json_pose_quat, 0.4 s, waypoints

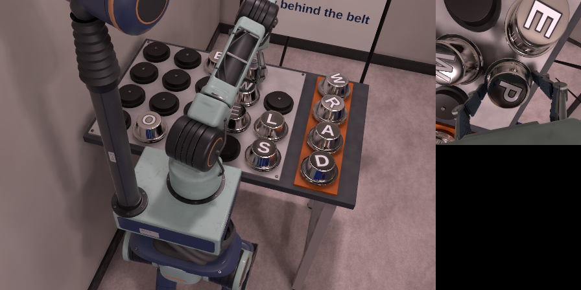R 666 -14 25, 0 0 -100, 79 61 0, 115. Base. Camera -604 -212 1127, 62 15 -77, 27 -96 3
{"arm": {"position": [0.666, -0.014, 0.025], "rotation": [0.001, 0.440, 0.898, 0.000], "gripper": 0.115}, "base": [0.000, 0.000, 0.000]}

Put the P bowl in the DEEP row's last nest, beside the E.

{"arm": {"position": [0.666, -0.015, 0.019], "rotation": [0.002, 0.440, 0.898, 0.000], "gripper": 0.108}}
